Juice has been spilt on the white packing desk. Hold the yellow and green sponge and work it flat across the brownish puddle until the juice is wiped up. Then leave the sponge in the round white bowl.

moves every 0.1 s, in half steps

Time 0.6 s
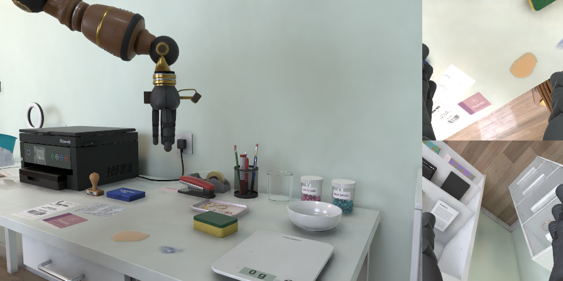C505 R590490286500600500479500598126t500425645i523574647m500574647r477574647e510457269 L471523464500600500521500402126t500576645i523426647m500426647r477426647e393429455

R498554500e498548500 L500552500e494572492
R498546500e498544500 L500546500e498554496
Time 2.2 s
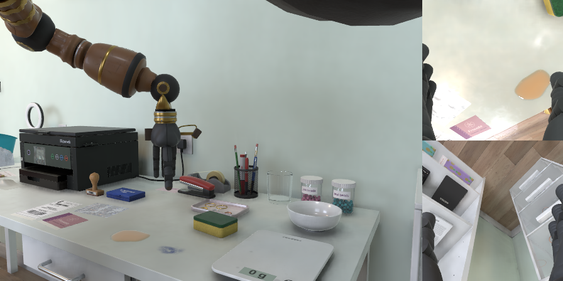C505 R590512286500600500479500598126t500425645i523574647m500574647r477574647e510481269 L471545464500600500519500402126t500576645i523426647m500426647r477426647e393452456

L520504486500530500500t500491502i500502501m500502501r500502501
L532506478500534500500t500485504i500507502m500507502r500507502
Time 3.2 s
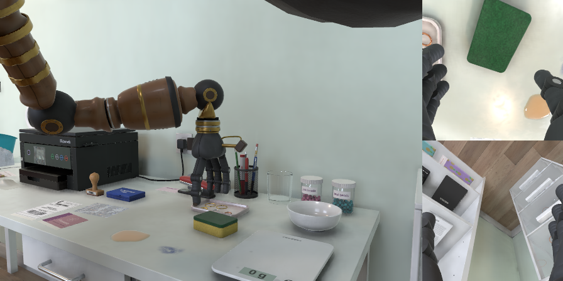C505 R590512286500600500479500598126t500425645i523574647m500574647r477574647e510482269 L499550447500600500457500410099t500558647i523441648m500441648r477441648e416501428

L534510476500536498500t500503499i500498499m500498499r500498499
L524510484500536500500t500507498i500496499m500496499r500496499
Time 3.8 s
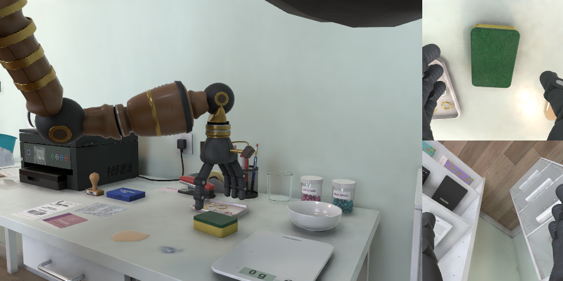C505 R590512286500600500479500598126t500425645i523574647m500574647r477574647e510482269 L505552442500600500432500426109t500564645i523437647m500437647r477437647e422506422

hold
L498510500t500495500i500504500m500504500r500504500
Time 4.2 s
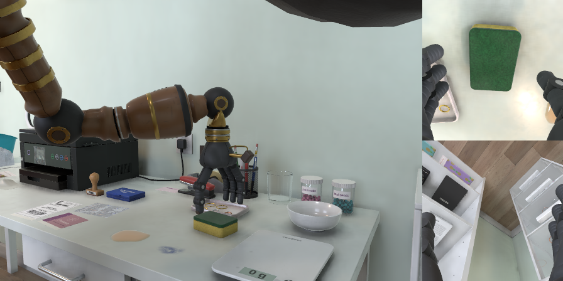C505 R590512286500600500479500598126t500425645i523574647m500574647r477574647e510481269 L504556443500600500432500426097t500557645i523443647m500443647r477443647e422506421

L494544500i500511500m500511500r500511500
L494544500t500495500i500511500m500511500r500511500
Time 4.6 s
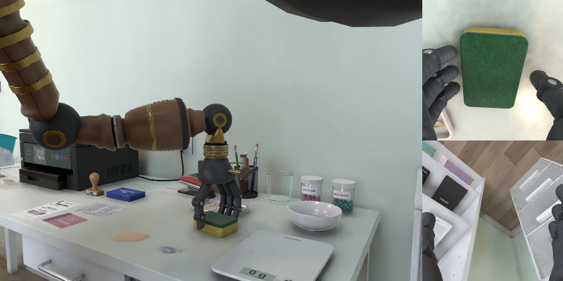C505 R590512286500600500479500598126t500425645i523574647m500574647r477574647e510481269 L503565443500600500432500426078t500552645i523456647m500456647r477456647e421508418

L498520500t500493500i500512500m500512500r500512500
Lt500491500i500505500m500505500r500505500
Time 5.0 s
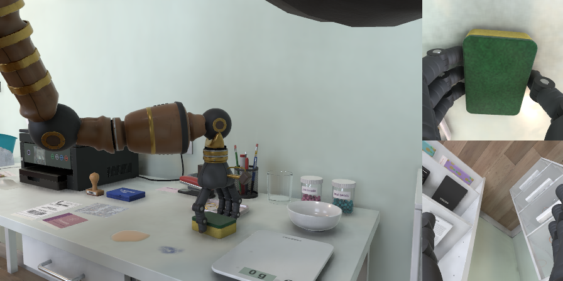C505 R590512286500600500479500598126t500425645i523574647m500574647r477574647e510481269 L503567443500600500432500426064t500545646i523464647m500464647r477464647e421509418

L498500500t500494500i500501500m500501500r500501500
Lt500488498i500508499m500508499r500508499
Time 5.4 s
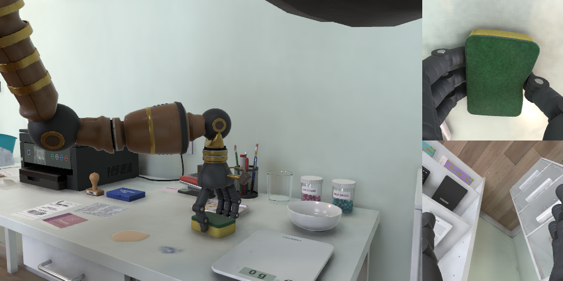C505 R590512286500600500479500598126t500425645i523574647m500574647r477574647e510481269 L503567443500600500432500426046t500534644i523471646m500470646r477471646e421509418

Li500519496m500519496r500519496
Lt500480494
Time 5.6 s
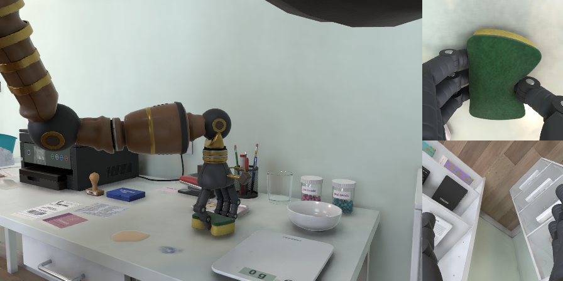C505 R590512286500600500479500598126t500425645i523574647m500574647r477574647e510482269 L503567443500600500432500426028t500523641i523478645m500477645r477478645e421509418

Lt500490498i500510499m500510499r500510499
Lt500497501i500506500m500507500r500506500
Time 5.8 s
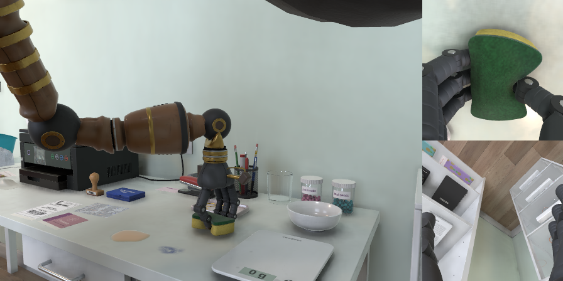C505 R590512286500600500479500598126t500425645i523574647m500574647r477574647e510481269 L503567443500600500432500426027t500524642i523479645m500479645r477480645e421509418

L500494500t500500502i500504501m500504501r500503501
L496482500t500500501
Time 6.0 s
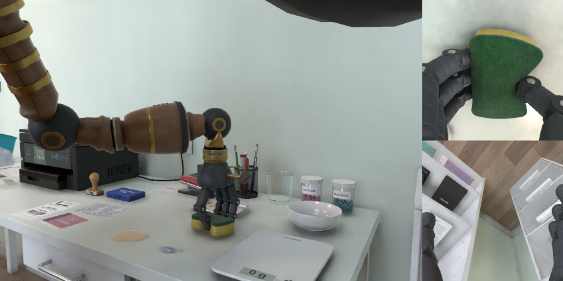C505 R590512286500600500479500598126t500425645i523574647m500574647r477574647e510481269 L503566443500600500432500426033t500528644i523478647m500478647r477479646e421509418

L488468500t500498500i500504500m500504500r500503500
L466458500t500497499i500504499m500504499
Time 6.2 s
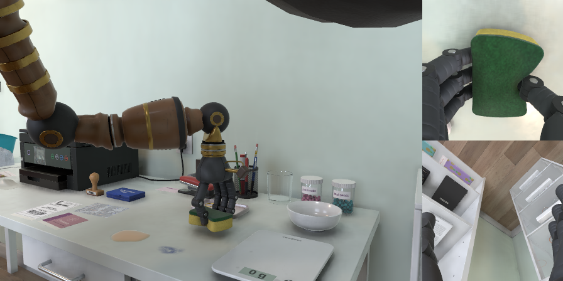C505 R590512286500600500479500598126t500425645i523574647m500574647r477574647e510481269 L501562443500600500433500426036t500531645i523478647m500478647r477478647e419508419

L442454502t500497499i500503499m500503499r500503499
L420470504
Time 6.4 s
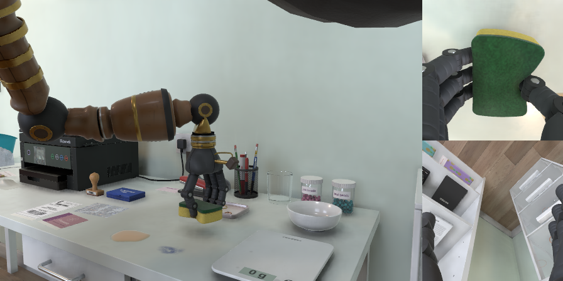C505 R590512286500600500479500598126t500425645i523574647m500574647r477574647e510481269 L496558443500600500432500426038t500533645i523478647m500478647r477478647e412505424

L404488503t500496499
L400502503r500503499
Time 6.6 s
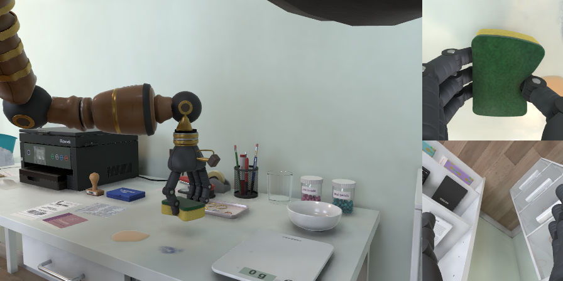C505 R590512286500600500479500598126t500425645i523574647m500574647r477574647e510481269 L486557443500600500432500426040t500534645i523477647m500477647r477478647e401498431

L410510502t500495500
R500500500 L428520502r500502500
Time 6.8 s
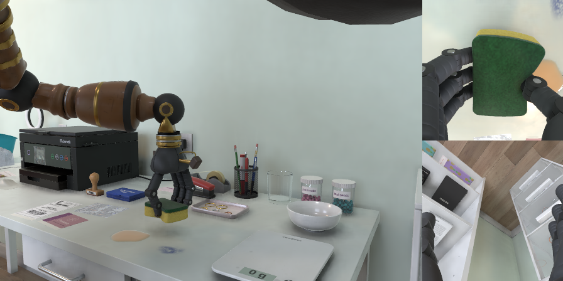C505 R590512286500600500479500598126t500425645i523574647m500574647r477574647e510481269 L474559443500600500432500426041t500535645i523477647m500477647r477478647e391488438

L446526502i500503500
L464524500t500494499m500503499
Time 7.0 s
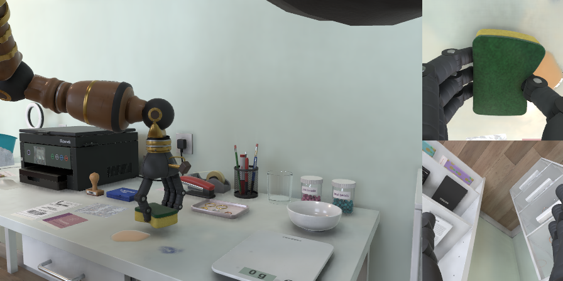C505 R590512286500600500479500598126t500425645i523574647m500574647r477574647e510481269 L469562444500600500432500426042t500536646i523477647m500477647r477477647e386483441

L478518500
hold
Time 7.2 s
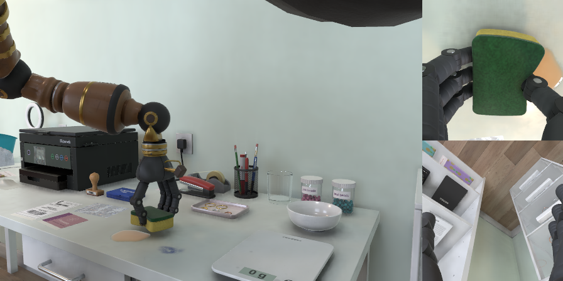C505 R590512286500600500479500598126t500425645i523574647m500574647r477574647e510481269 L467563444500600500432500426042t500536646i523476648m500476647r477477647e385481441

hold
L500502500
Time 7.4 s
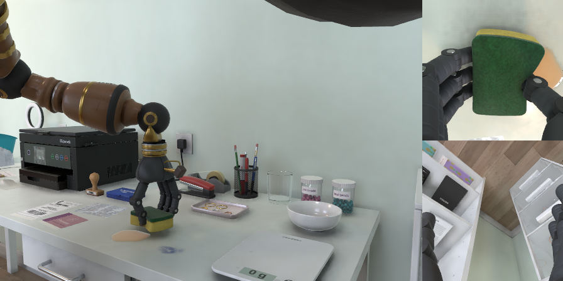C505 R590512286500600500479500598126t500425645i523574647m500574647r477574647e510481269 L467563444500600500432500426042t500536645i523476648m500476647r477477647e385481441

L500512500
L500522500
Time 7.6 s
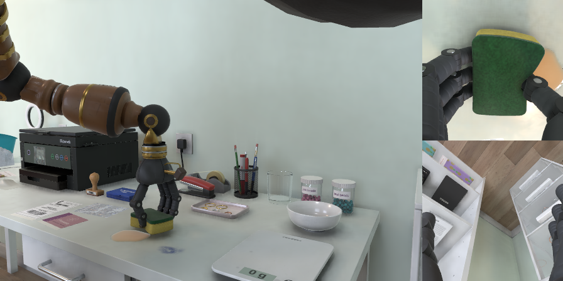C505 R590512286500600500479500598126t500425645i523574647m500574647r477574647e510482269 L467565444500600500432500426042t500536645i523476648m500476647r477477647e385483440

L500522500
L498516498
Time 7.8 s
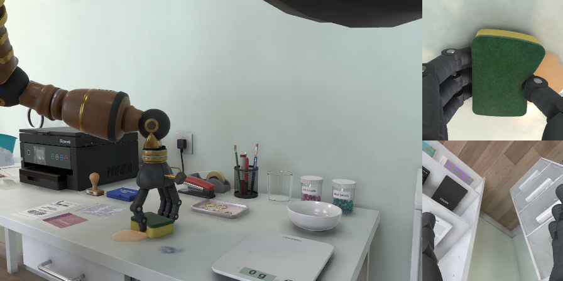C505 R590512286500600500479500598126t500425645i523574647m500574647r477574647e510482269 L467567444500600500432500426042t500536645i523476648m500476647r477477647e385486438

L488508488
L476504476
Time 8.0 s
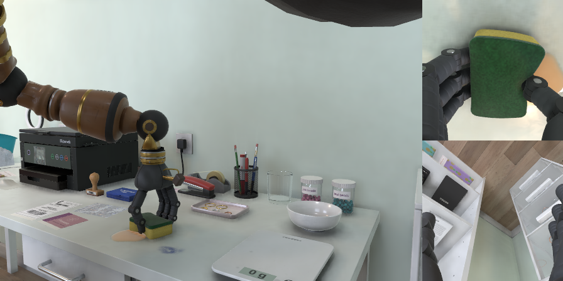C505 R590512286500600500479500598126t500425645i523574647m500574647r477574647e510481269 L466568442500600500432500426042t500536645i523476648m500476647r477477647e384486437

L468504466
L462504462i500504499
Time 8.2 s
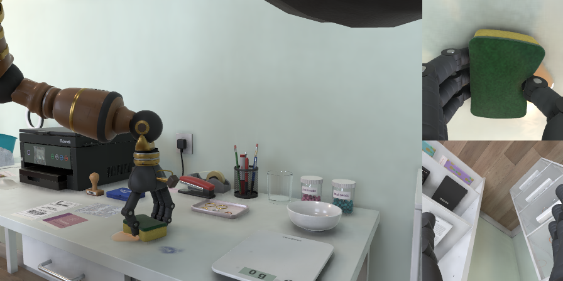C505 R590512286500600500479500598126t500425645i523574647m500574647r477574647e510482269 L462568438500600500432500426042t500536645i523476648m500476647r477476647e381484438

L460502460
L460502460
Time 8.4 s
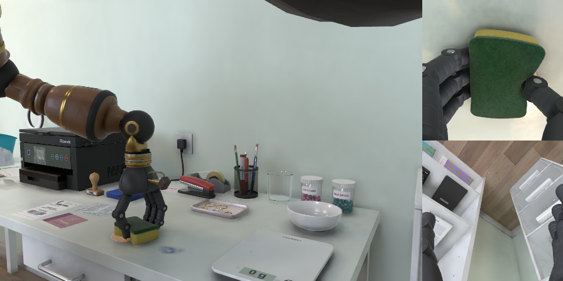C505 R590512286500600500479500598126t500425645i523574647m500574647r477574647e510481269 L458568434500600500432500426042t500536645i523476648m500476647r477476647e378481438

L462502460
L460502464
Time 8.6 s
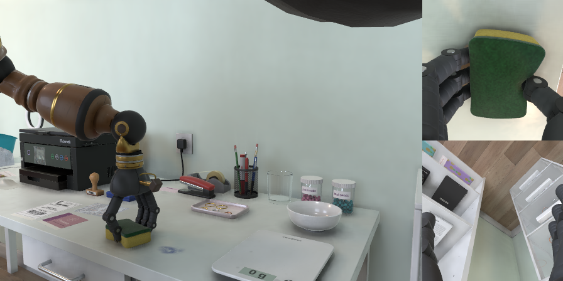C505 R590512286500600500479500598126t500425645i523574647m500574647r477574647e510481269 L455568430500600500432500426042t500536645i523476648m500476647r477476647e376478439

L456502484
L456502504
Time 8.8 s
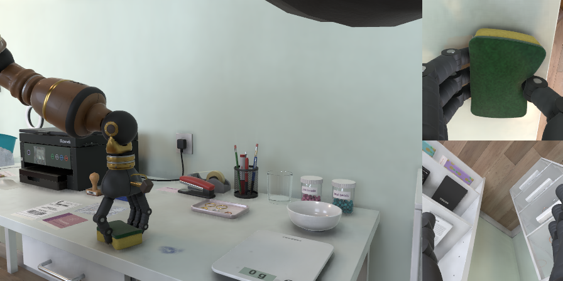C505 R590512286500600500479500598126t500425645i523574647m500574647r477574647e510481269 L450568429500600500432500426042t500536645i523476648m500476647r477476647e374473441

L472502526
L492502540
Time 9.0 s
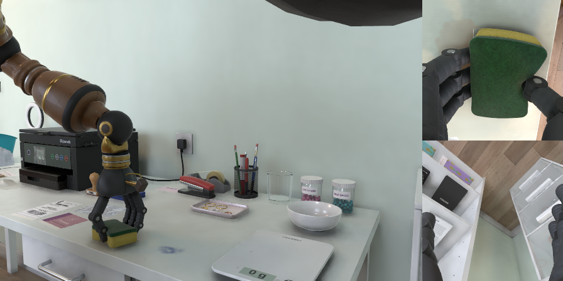C505 R590512286500600500479500598126t500425645i523574647m500574647r477574647e510481269 L448568432500600500432500426042t500536645i523477647m500476647r477477647e376465446

L512502544
L528502542
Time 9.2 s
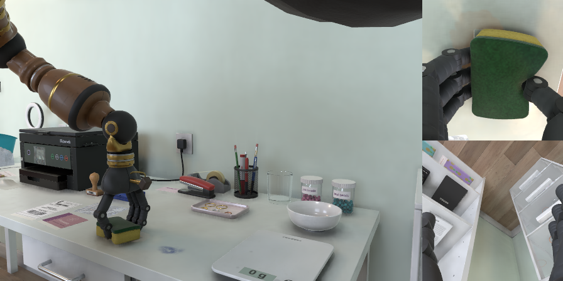C505 R590512286500600500479500598126t500425645i523574647m500574647r477574647e510482269 L450568437500600500432500426042t500536645i523477647m500477647r477477647e378463448

L534502540
L534500540
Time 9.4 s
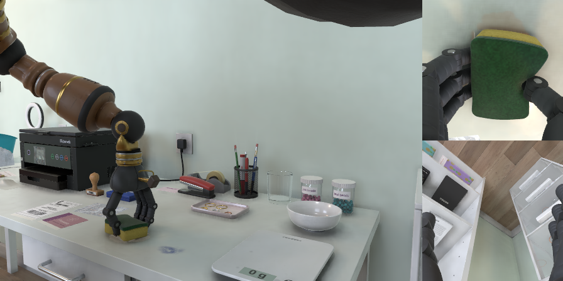C505 R590512286500600500479500598126t500425645i523574647m500574647r477574647e510482269 L454568441500600499433499426042t500536645i523477647m500477647r477477647e379467446

L528502532
L522502524
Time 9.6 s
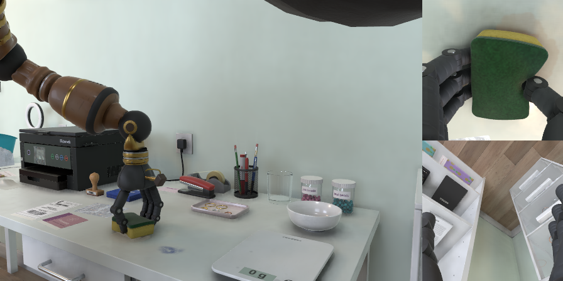C505 R590512286500600500479500598126t500425645i523574647m500574647r477574647e510482269 L456568444500600499432499426042t500536645i523477647m500477647r477477647e380471445

hold
hold
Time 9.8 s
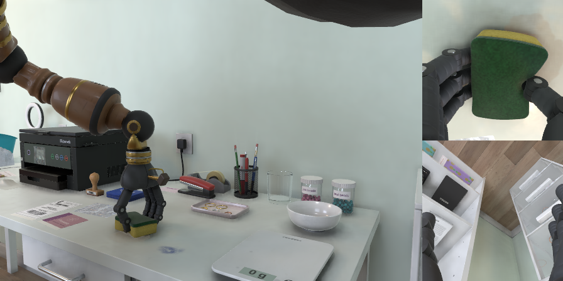C505 R590512286500600500479500598126t500425645i523574647m500574647r477574647e510482269 L457568445500600500432499426042t500536645i523477647m500477647r477477647e380472444

hold
L502484502
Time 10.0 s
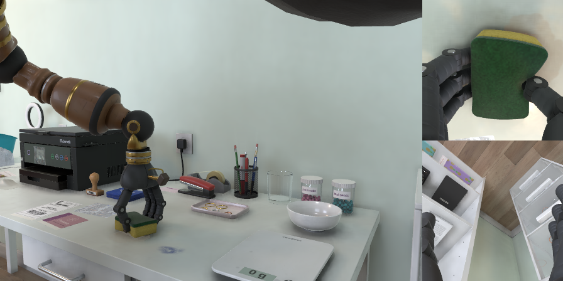C505 R590512286500600500479500598126t500425645i523574647m500574647r477574647e510481269 L457568445500600500433500426042t500536645i523477647m500477647r477477647e380472444

L506464502
L520444500502500498500
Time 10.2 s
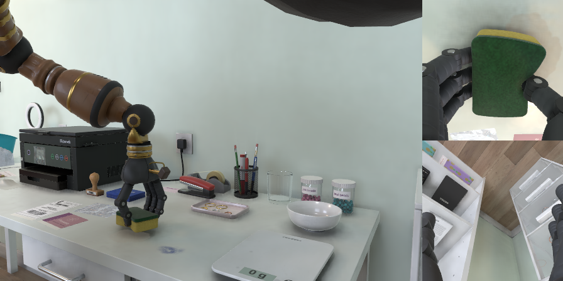C505 R590512286500600500479500598126t500425645i523574647m500574647r477574647e510481269 L458563445500600500433500426042t500536645i523477647m500477647r477477647e382466448

L534432498
L548444500500500498500
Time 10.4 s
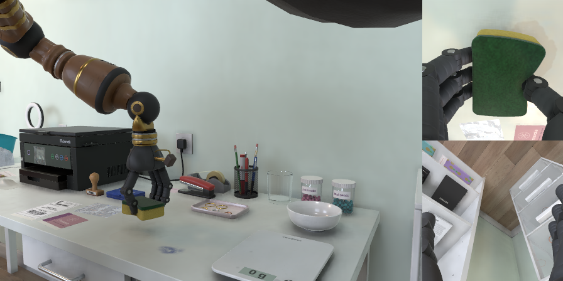C505 R590512287500600500479500598126t500425645i523574647m500574647r477574647e511482270 L463556445501600501432501426042t500536645i523477647m500477647r477477647e387456453

L556468502500500498500
L558480500502500496500
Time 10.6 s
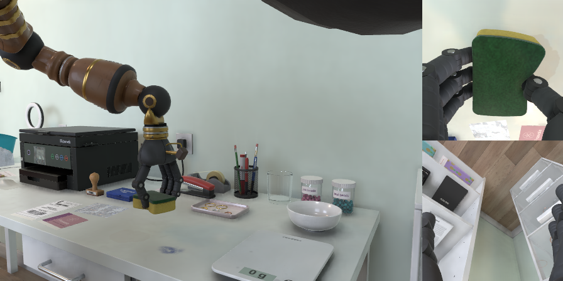C505 R590512286500600500480500598126t500425645i523574647m500574647r477574647e510482269 L470553445502600501432502426042t500536645i523477647m500477647r477477647e387464451

R496496500 L566482500502500496500
R500500504 L580486502502500496500
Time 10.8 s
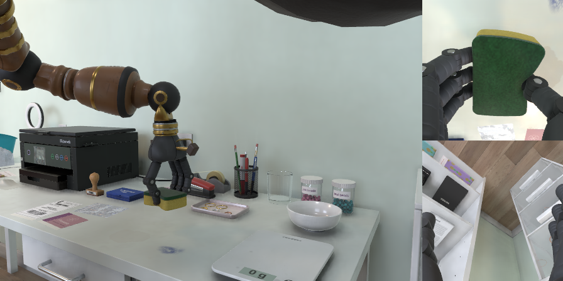C505 R589512285500600500480500598126t500425645i523574647m500574647r477574647e510482269 L475551445503600501432503426042t500536645i523477647m500477647r477477647e390476445

R506502504 L596490503502500496500
L604490503504500496500
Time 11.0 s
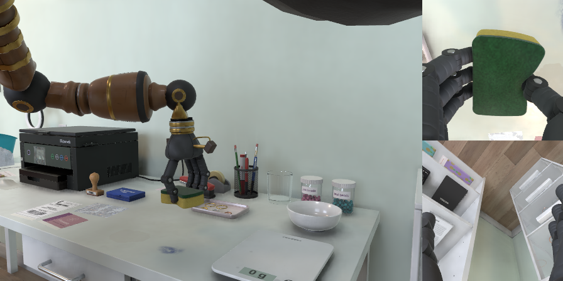C505 R590512286500600500479500598126t500425645i523574647m500574647r477574647e510481269 L488550446505600502432505426042t500536645i523477647m500477647r477477647e397489439

L606488501504500494500
R498498500 L606486499504500494500
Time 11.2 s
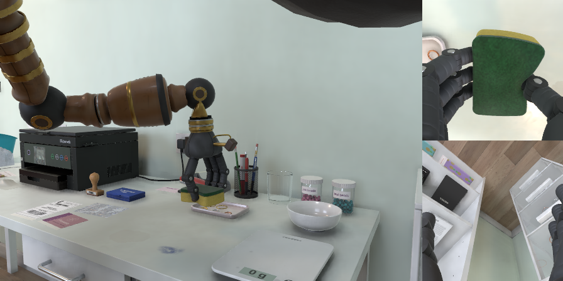C505 R590512286500600500479500598126t500425645i523574647m500574647r477574647e510481269 L500549446507600503433507426042t500536645i523477648m500477647r477477647e409499432

L604484501504500494500
L608486501504500494500
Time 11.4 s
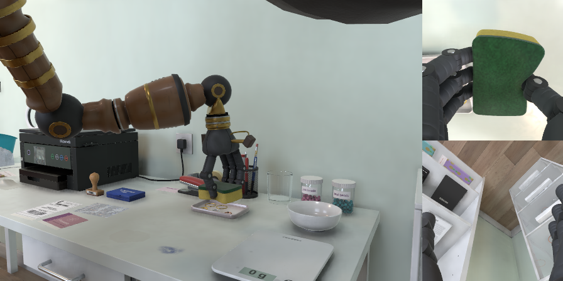C505 R590512287500600500479500598126t500425645i523574647m500574647r477574647e510481270 L511547447509600504433509426042t500536645i523477648m500477647r477477647e421503425

R500500496 L610488501504500494500
L610488501504500494500
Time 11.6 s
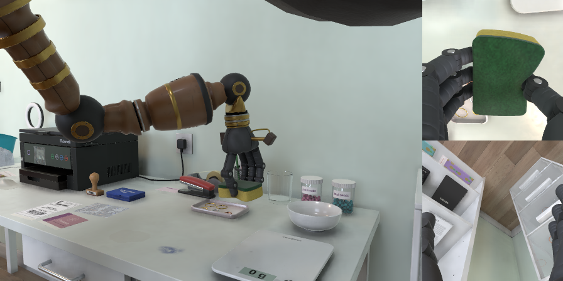C505 R590512286500600500479500598126t500425645i523574647m500574647r477574647e510481269 L523546446510599504433510426042t500536645i523477648m500477647r477477647e434504420

L610488501506500494500
L608490503506500494500
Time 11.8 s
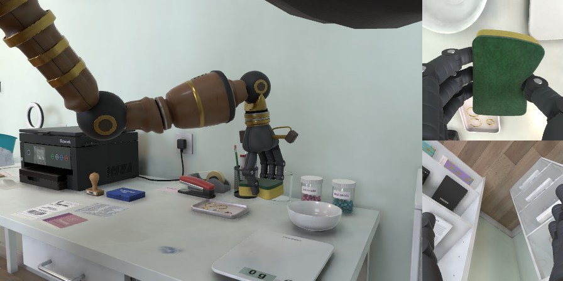C505 R590512286500600500479500598126t500425645i523574647m500574647r477574647e510482269 L536545446512599506433512427042t500536645i523477648m500477647r477477647e446503415

L606494503504500494500
L602500505504498494500
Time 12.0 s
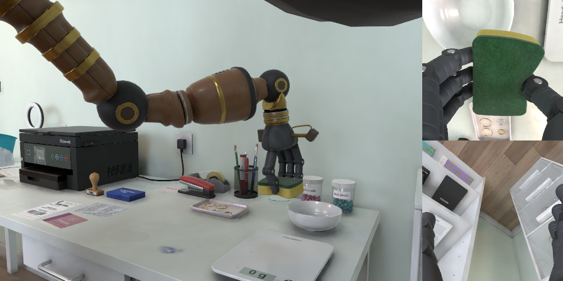C505 R590512286500600500479500598126t500425645i523574647m500574647r477574647e510482269 L545544446513599506433514427042t500536645i523477648m500477647r477477647e458498411

L596508507504498494500
L580516504504500492500
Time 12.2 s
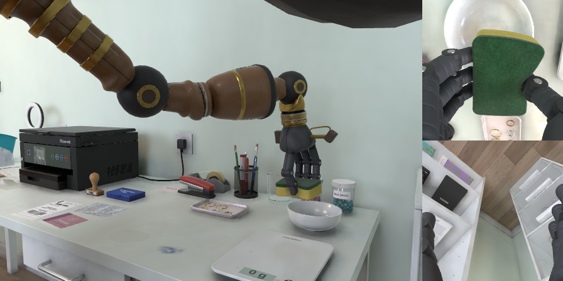C505 R590512286500600500479500598126t500425645i523574647m500574647r477574647e510482269 L555545447515599507434515427042t500536645i523477648m500477647r477477647e468491409

L560520504
L536520504
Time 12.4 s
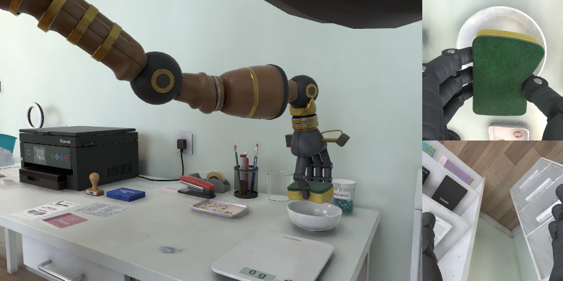C505 R590512286500600500479500598126t500425645i523574647m500574647r477574647e510482269 L564547447517598508434517427042t500536645i523477648m500477647r477477647e475485407

L518516504
hold
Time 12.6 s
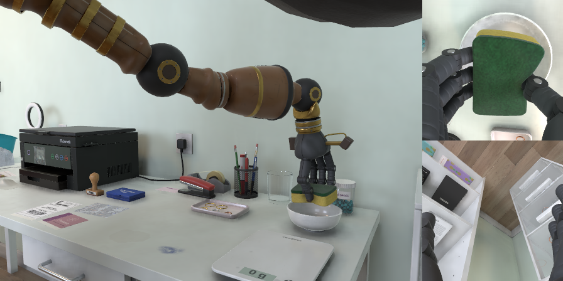C505 R590512286500600500479500598126t500425645i523574647m500574647r477574647e510481269 L565549447517598508434517427042t500536645i523477648m500477647r477477647e478481407

L500504502502500498500
hold
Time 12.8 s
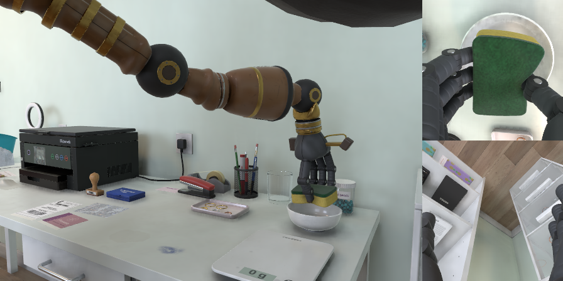C505 R590512286500600500479500598126t500425645i523574647m500574647r477574647e510481269 L565549447517598509434518427042t500536645i523477648m500477647r477477647e478482407

hold
R500500498
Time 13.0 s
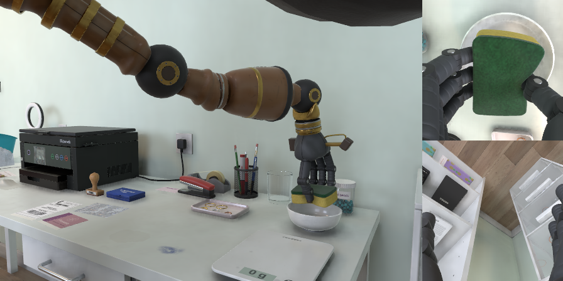C505 R590512286500600500479500598126t500425645i523574647m500574647r477574647e510481269 L565549447518598509434518427042t500536645i523477648m500477647r477477647e477482407

L498506500
L498520500
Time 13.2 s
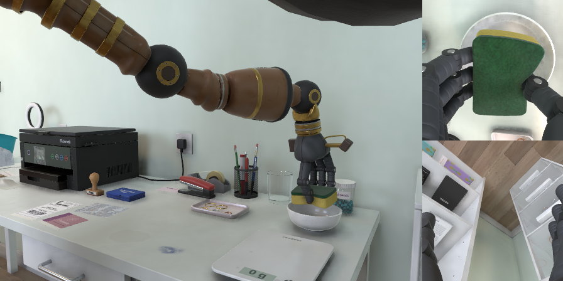C505 R590512286500600500479500598126t500425645i523574647m500574647r477574647e510481269 L565550447518598509434519427042t500536645i523477648m500477647r477477647e477482407

L500532500
L500534500
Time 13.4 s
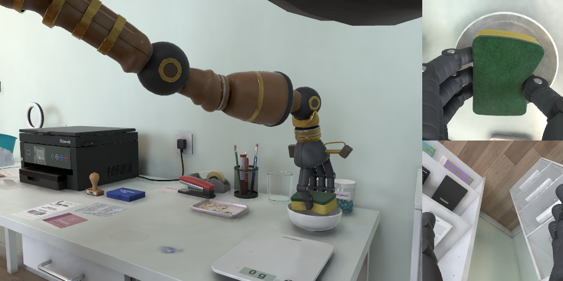C505 R590512286500600500479500598126t500425645i523574647m500574647r477574647e510481269 L565554447518598509434518427042t500536645i523477648m500477647r477477647e478481406

L500532500
L500526500
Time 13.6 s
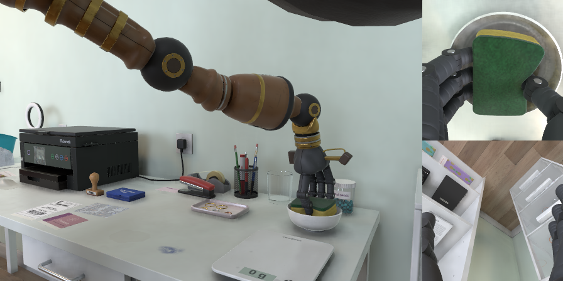C505 R590512286500600500479500598126t500425645i523574647m500574647r477574647e510481269 L565558447517598509434518427042t500536645i523477648m500477647r477477647e480479406

L500514500
R498498500
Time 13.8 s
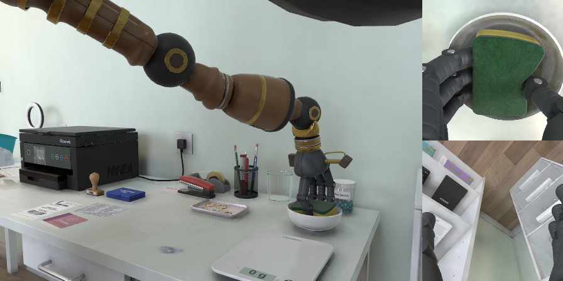C505 R590512286500600500479500598126t500425645i523574647m500574647r477574647e510481269 L565559447517598509434518427042t500536645i523477648m500477647r477477647e481477406

L500500500
hold
